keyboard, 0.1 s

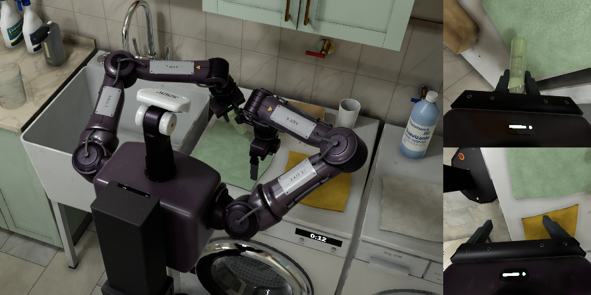R 144 1220 1159, 0 100 0, 46 0 89, 110. L 54 1255 1424, 19 92 35, -84 34 -43, 31. Base. Camera 1361, 1 70 71, 100 -1 0

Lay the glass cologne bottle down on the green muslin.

L> f2 s6 k2 q2 l1 x7
